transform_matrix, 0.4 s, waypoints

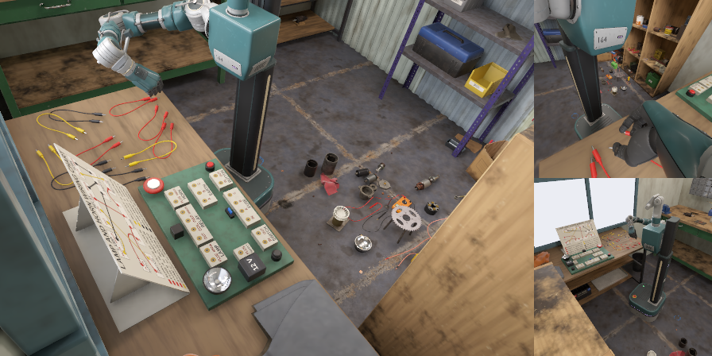R 320 -145 883, -39 -26 -88, -42 90 -8, 10, tips 15 29 124, 15 64 125, 6 44 75, -10 40 66, -21 39 60. Base. Camera 1071 848 1791, -58 -34 -74, -63 77 14
matrix: -0.817 -0.423 -0.393 0.320 -0.343 0.903 -0.260 -0.145 0.464 -0.078 -0.882 0.883; gripper: 0.010; thumb: 0.015 0.029 0.124; index: 0.015 0.064 0.125; middle: 0.006 0.044 0.075; ring: -0.010 0.040 0.066; little: -0.021 0.039 0.060
base: 0.000 0.000 0.000

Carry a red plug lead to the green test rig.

matrix: -0.632 -0.668 -0.393 0.318 -0.525 0.742 -0.417 -0.134 0.570 -0.057 -0.820 0.825
